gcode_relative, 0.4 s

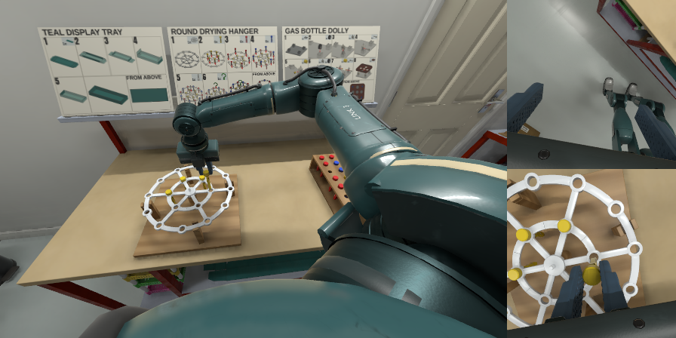R 528 -179 1026, 18 -11 -98, -51 -86 0, 20. L 406 398 1162, 0 0 -100, 0 -100 0, 110. Base. Head -37 42. Camera 96 -51 1409, 59 -45 -67, -61 -79 0

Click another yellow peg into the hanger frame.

T1 G91 G1 X1.1 Y-0.2 Z-37.3 A0.0 B0.0 C0.0 S0.5
